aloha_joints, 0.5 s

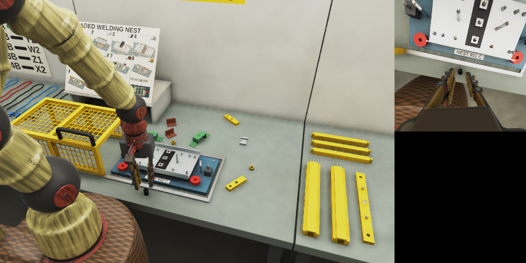R joints 23 -21 37 135 1 29 -35, 273 -102 882, 1 0 -100, 20 -98 0, 29. Torso joints 157. Camera -364 -461 1603, 77 22 -60, 25 -97 -2
[0.408, -0.373, 0.652, 2.349, 0.010, 0.503, -0.616, 0.22, 0.157]

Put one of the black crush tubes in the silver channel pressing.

[0.404, -0.320, 0.715, 2.326, 0.009, 0.412, -0.610, 0.22, 0.157]
